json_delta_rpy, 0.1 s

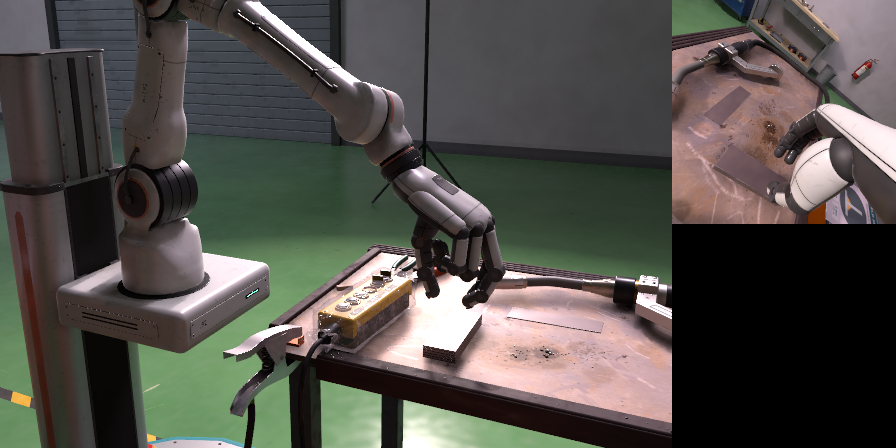R 622 1 93, -1 -1 -100, 100 0 -1, 39, tips 22 35 177, 34 95 178, 9 95 178, -14 57 93, -30 56 85. Camera 899 -951 486, -43 86 -28, 90 44 -1

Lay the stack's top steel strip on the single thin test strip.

{"arm": {"position": {"x": 2.0, "y": 5.1, "z": -10.0}, "grip": 0.27, "index": {"index_x": 0.0, "index_y": 2.3, "index_z": 1.3}, "middle": {"middle_x": 0.0, "middle_y": 2.4, "middle_z": 0.4}}}
